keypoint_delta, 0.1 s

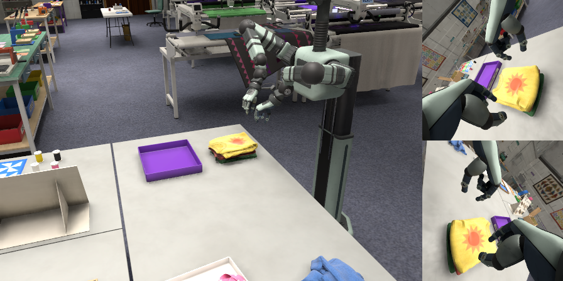R 183 686 1748, -5 100 -2, -62 -5 -78, 15, tips 13 20 104, 13 59 105, 6 36 62, -8 34 55. L 228 687 1626, -6 100 0, 99 6 -15, 15, tips 13 -20 104, 12 -59 105, 5 -37 62, -8 -33 56. Base. Camera 893, -1 44 90, 100 3 0

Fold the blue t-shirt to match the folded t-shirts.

R501500498503499505497499498t500501500i500500500m500500500r500500500 L501500499495500500504500499t500500500i500501500m500501500r500500500 B503528499
